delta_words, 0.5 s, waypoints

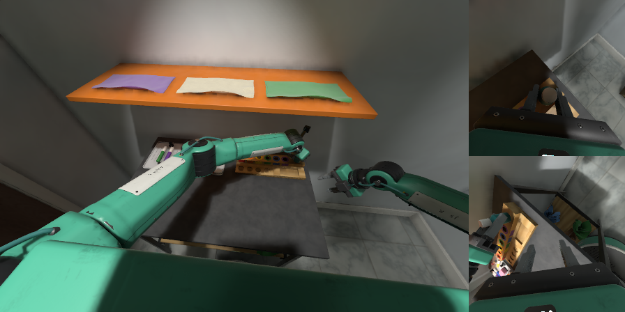R 383 574 344, -31 87 38, 54 50 -68, 50. L 327 598 522, 47 82 32, 56 0 -83, 33. Base. Head 6 49. Camera 668, 0 75 66, 100 0 0

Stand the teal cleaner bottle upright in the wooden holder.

R right 0 L left 1 down 4 away 1 close 5 B500500500
